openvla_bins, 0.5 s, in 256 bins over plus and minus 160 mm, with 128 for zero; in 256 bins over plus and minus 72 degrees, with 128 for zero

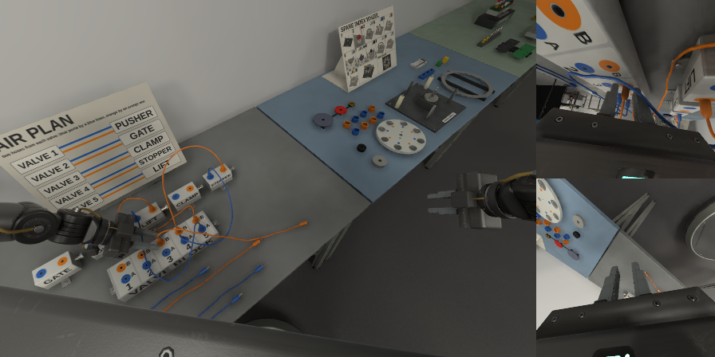R 399 60 581, -22 15 96, -7 98 -17, 22. L -337 187 724, 70 34 63, -15 -80 58, 25. Base. Camera 752, 0 -59 -81

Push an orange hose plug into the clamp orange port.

128 128 128 128 128 128 52 108 114 106 128 128 128 52 128 128 128
